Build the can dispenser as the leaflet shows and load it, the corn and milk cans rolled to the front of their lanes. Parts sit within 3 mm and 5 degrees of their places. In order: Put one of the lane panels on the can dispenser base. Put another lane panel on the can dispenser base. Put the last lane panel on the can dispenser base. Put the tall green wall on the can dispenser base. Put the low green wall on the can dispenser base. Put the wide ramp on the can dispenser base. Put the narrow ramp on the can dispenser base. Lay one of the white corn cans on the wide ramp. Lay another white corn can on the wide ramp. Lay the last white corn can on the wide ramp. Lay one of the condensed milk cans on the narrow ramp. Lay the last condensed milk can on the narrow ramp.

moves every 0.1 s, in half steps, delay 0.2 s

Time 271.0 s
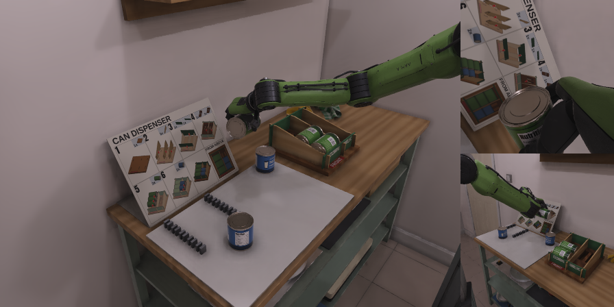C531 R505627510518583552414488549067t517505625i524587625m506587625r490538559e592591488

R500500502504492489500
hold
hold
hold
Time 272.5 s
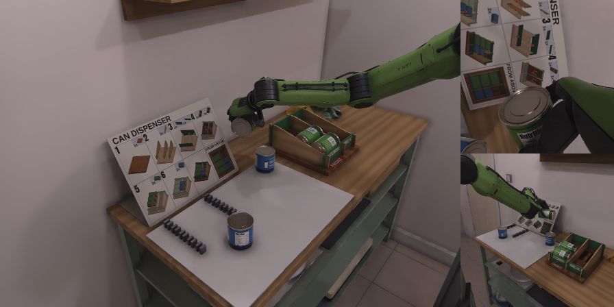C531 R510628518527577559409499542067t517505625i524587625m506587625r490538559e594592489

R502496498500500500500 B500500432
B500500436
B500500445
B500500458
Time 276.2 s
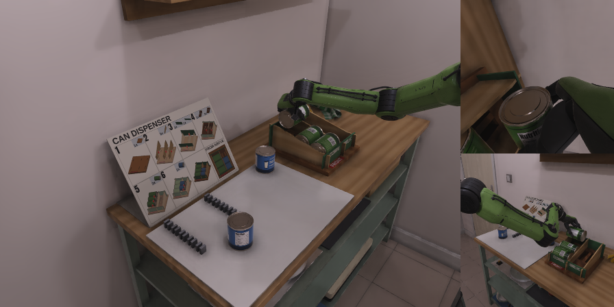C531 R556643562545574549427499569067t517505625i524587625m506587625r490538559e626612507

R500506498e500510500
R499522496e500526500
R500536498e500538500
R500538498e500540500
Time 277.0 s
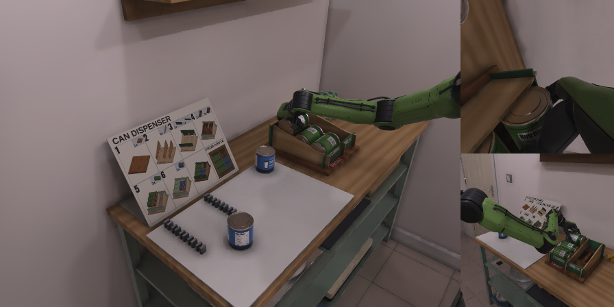C531 R556653562545574549427499569067t517505625i524587625m506587625r490538559e626621507

hold
hold
hold
hold
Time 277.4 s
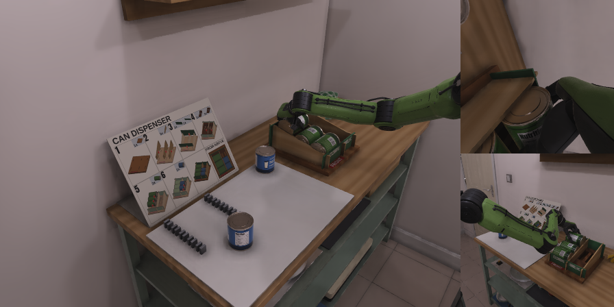C531 R556653562545574549427499568067t517505625i524587625m506587625r490538559e626621507

R500498498
R500502498
R500504498e500508500
R500504498e500510500
R500504498e500510500
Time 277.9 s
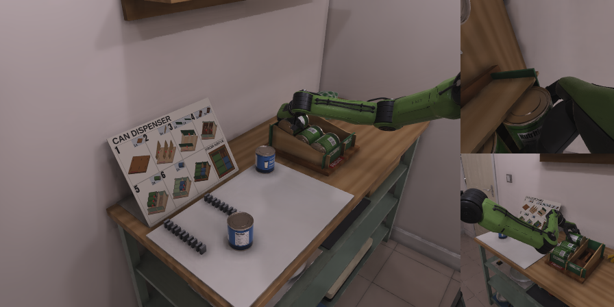C531 R556654562545575549427499568067t517505625i524587625m506587625r490538559e626622507

R500504498e500506500
R499506496e500506498
R502506498e502508500
R500496500e500498500
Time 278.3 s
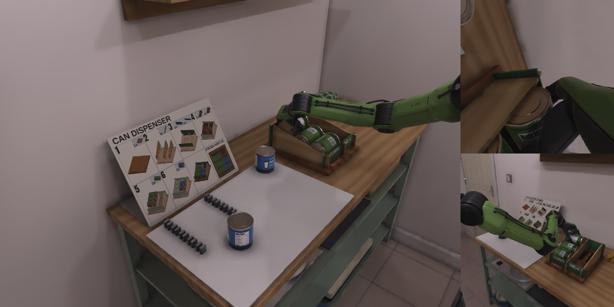C531 R556655562545574549427499568067t516505625i524587625m506587625r490538559e626623507

Re500494500
hold
hold
hold
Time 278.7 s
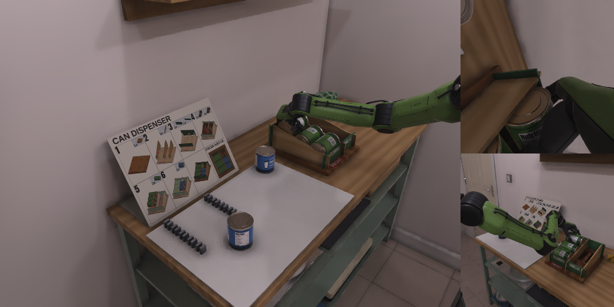C531 R556655562545574549427499568067t517505625i524587625m506587625r490538559e626624507

R502498498t500523498i499488499m500488498
Rt500502500i500499500m500499500
Rt500499500i500501500m500501500
Rt500497500i500502500m500502500
Rt500496500i500502500m500502500
Rt499493500i499504500m500504500r500500502
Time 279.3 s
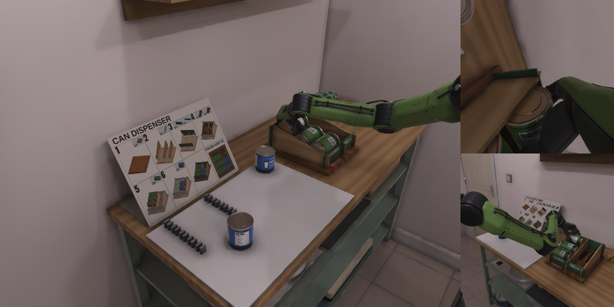C531 R556655562545574549427499568070t517505625i524590625m506590625r490538559e626624507

Ri500503500m500503500r500501504
Rt499493499r500501504
Rt499492499r500502504
Rr500501503
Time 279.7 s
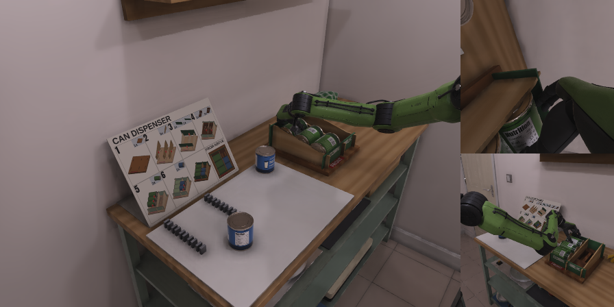C531 R556655562545574549427499568074t516504625i524593625m506593625r490538561e626624507

Rt500492499i500501500r500501503
hold
hold
R502500500t502493499
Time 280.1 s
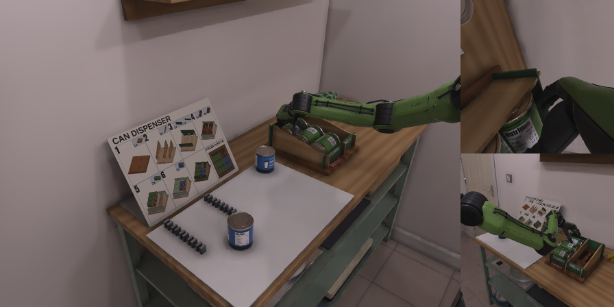C531 R556655562545574549427499569077t513501625i524593626m506593625r490540566e626624507

R502490500e502488500
R502476500t503493499e502474500
R502462500t502498499e502462500
R500450498t500504500e500456502
R500444500e498452502
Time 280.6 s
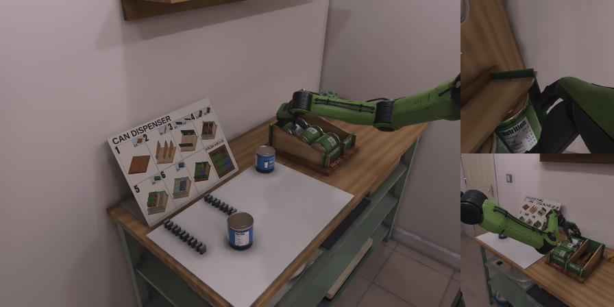C531 R556652562546574549427499569083t515495624i524593626m506593625r490540566e626621507

R500448500t499504501e500454502
R500454500e500456500
R500456500e500456500
R502454500e500456500
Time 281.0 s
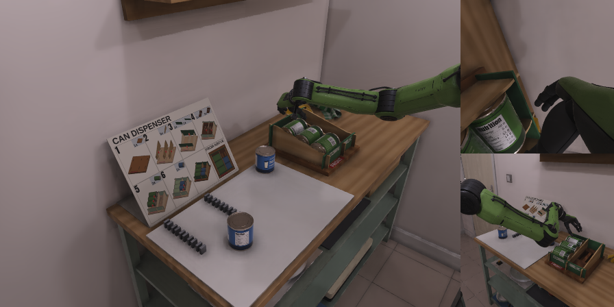C531 R556640562546574549427499569079t515499624i524594625m506593625r490540566e626609507

R502454498e500456500
R500454500e500456500
R500454500e500456500
R500454500e500456500
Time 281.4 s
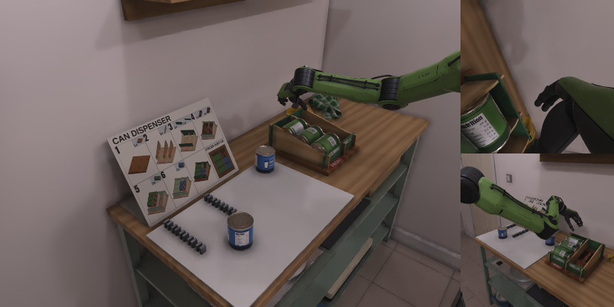C531 R556630562546574549427499569078t515500625i524594625m506593625r490540566e626599507

R502460500e502456500
R502472500e504464497
R502486498e502480498
hold
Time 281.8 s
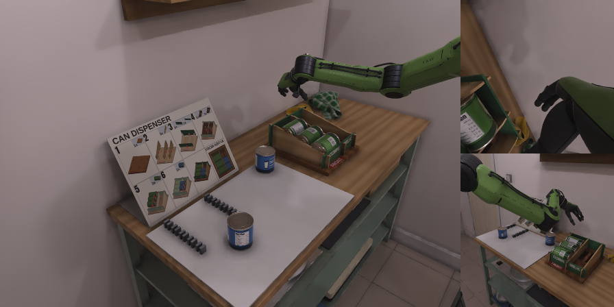C531 R556622562546574549427499569078t515500625i524594625m506593625r490540566e626591507

R498498500
hold
hold
R488516490498500513500t500497500i500502500m500503500
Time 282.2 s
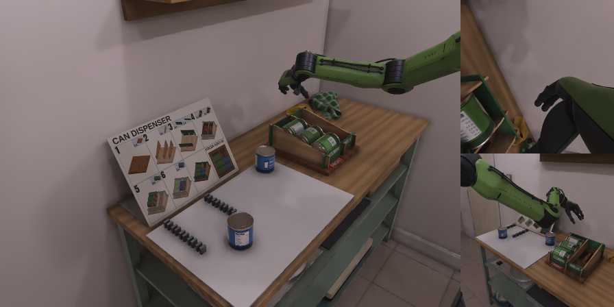C531 R556620562545574549427499569078t515500625i524594625m506593625r490540566e626589507

R478534478497500527500t500493500i500507500m500507500
R469552465495498538500
R468562457490496546500
R471568452485496550500
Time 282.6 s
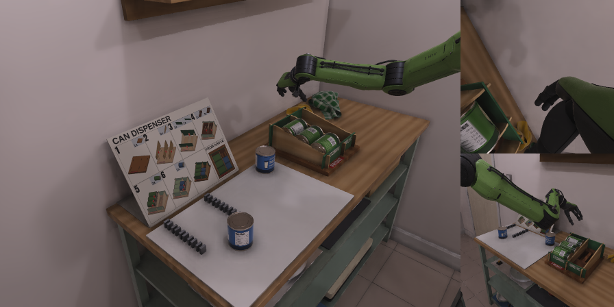C531 R553625559535580548428491569088t515495625i524599626m506598626r490540566e629592506

R477564451482496548500
R481558453478496547500
R484552454476496547500
R486544456473494543500
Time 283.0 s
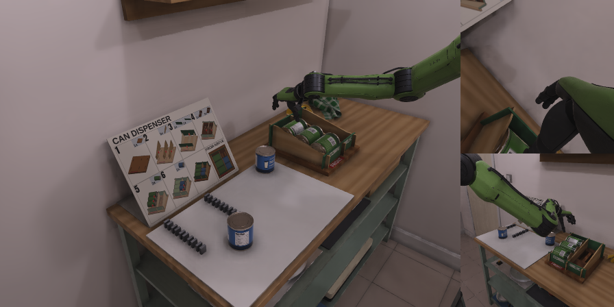C531 R546639549504592539432474569092t515493625i524601625m506600625r490540566e638596504

R490538455471494542500
R494530456467494541500
R498524458464494539500
R500516457464492535500
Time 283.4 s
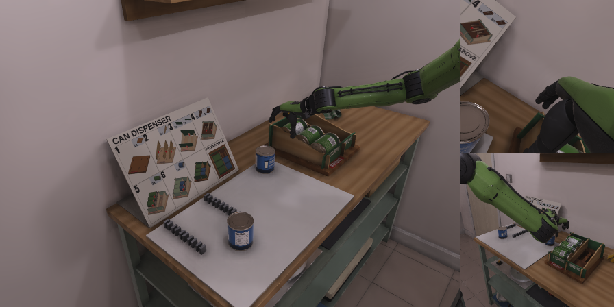C531 R543648539472594519439468572092t515493625i524601625m506600625r490540566e646596504

R504510457461492533500
R506506456459492532500
R509504458458492528500
R509500458458492526500
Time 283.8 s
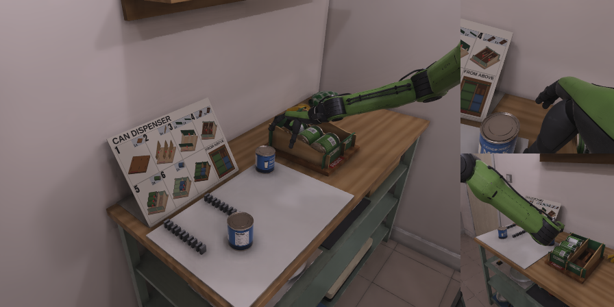C531 R542650529448585491443473578092t515493625i524601625m506600625r490540566e652594505

R509496458456490526500
R511492459454490525500
R514490463455492520500
R513492469464492515500
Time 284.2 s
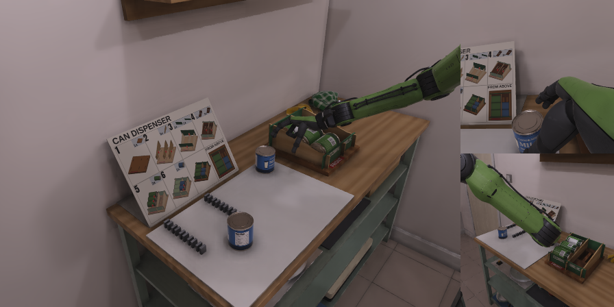C531 R543650520436569466442485580092t515493625i524601625m506600625r490540566e655594505

R510494478473494511500
R506496489485496507500
hold
hold
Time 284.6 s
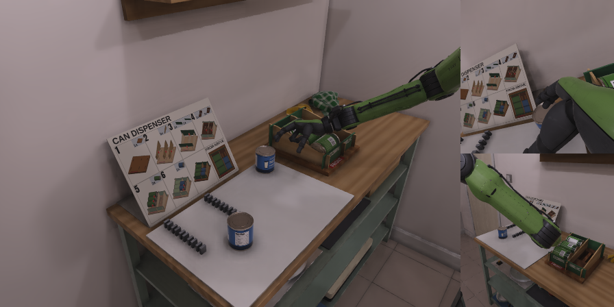C531 R546648513431547445438501579092t515493625i524601625m506600625r490540566e658594504

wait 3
R500500500
hold
hold
B500500503
B500500513
B500500527
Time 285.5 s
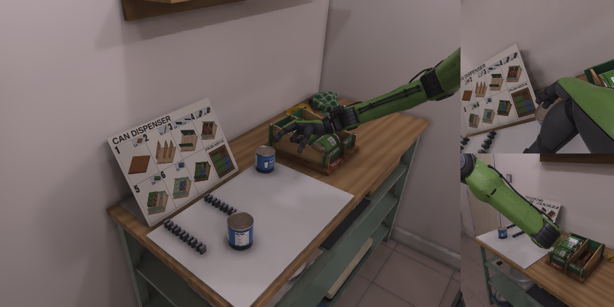C531 R546648513431547445438501578092t515493625i524601625m506600625r490540566e658594504

B500500541
R497500496 B500500552
B500500562
R499500496 B500500570
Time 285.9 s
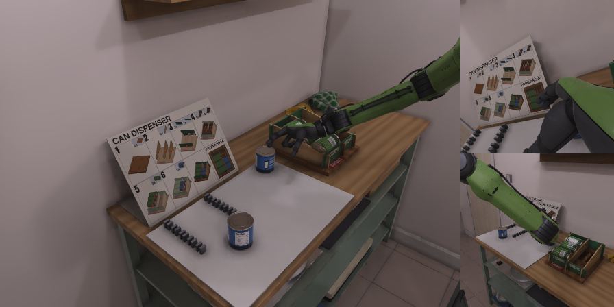C531 R534648499437547437430501571092t515493625i524601625m506600625r490540566e646594503

B500500574
B500500575
B500500574
B500500570
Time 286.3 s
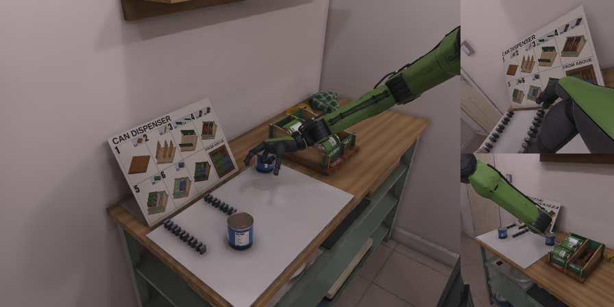C531 R517648473450547427418501557092t515493625i524601625m506600625r490540566e629594499

B500500564
B500500555
B500500543
R500500502 B500500530
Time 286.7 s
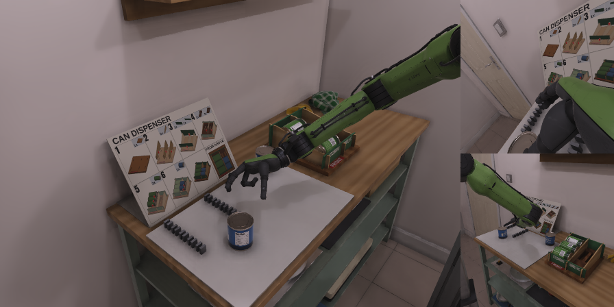C531 R503648440467547418407501537092t515493625i524601625m506600625r490540566e604594488

B500500516
R501500504
hold
hold
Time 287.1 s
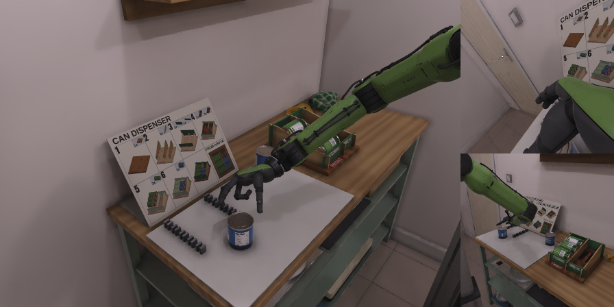C531 R501648431472547416405501532092t515493625i524601625m506600625r490540566e599594485

hold
hold
R498502498500502500500
R498504498
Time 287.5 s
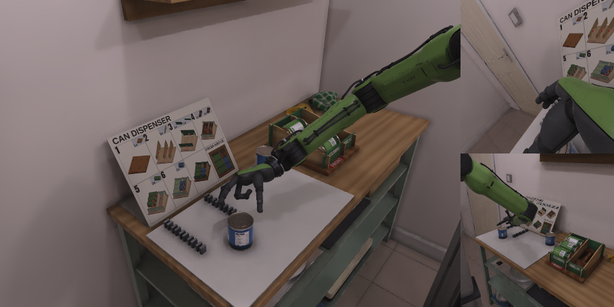C531 R501648431472547416405501532092t515493625i524601625m506600625r490540566e599594485

R498504500500502500500
hold
hold
hold
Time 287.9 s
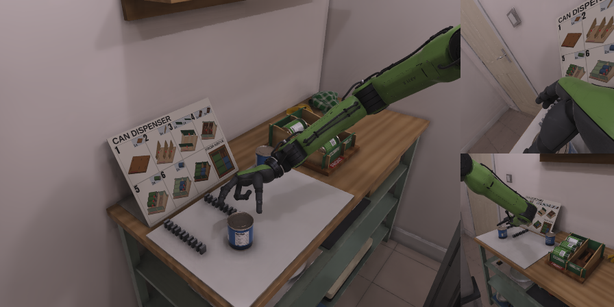C531 R501649431471547416406501533092t515493625i524601625m506600625r490540566e599595484

hold
R500498498
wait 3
R500504498
R500516498e500516500
R500532500e500532502
R498546500e500546498
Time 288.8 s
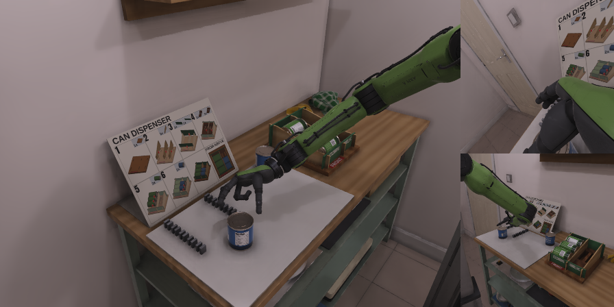C531 R501649431471547416406501533092t515493625i524601625m506600625r490540566e599595484

R498554500e503554493
R500554498e503554493
R500550498e501550496
R500548500e502548498
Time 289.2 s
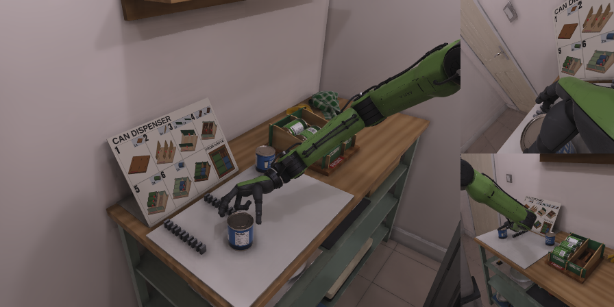C531 R501661431470546417406500534092t515493625i524601625m506600625r490540566e600607483

R500546500e500544500
R498536500e497536507
R498520500e496522509
hold
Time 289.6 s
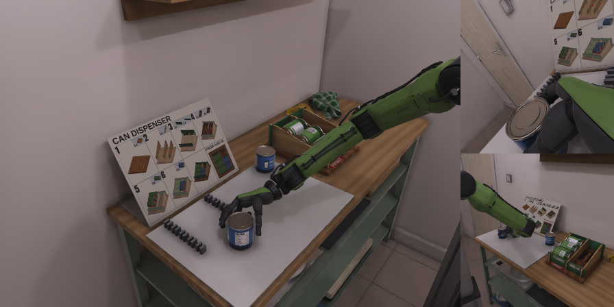C531 R501671431471546416406501533092t515493625i524601625m506600625r490540566e600617484

hold
hold
hold
hold
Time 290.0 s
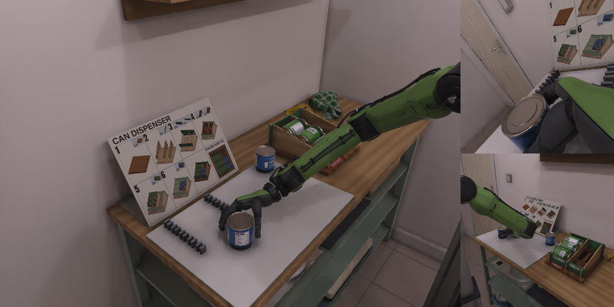C531 R500671431471547416406501533092t515493625i524601625m506600625r490540566e599617484

Rt500507500i500492500m500492500
Rt500511500i500488500m500488500
Ri500489500m500488500
R500498498t500509500i500491500m500495500
Rt500497500i500496500m500495500
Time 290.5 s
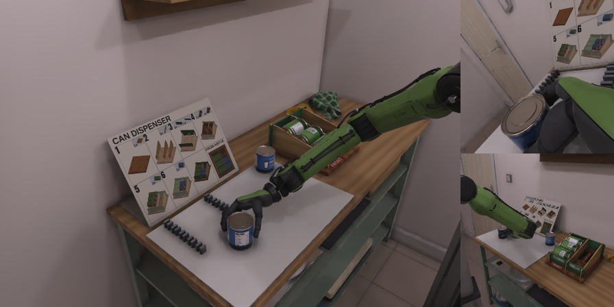C531 R500671431471547416406501533072t515502625i524589626m506589625r490540566e599618484

Rt500506500i500498500
Rt502525499i499490500m500488498r500500498
R502500500t503543493i499483498m500482496r500500497
Rt504547491i498479498m500479495
Rt504547490i498478497m500477495r500500497
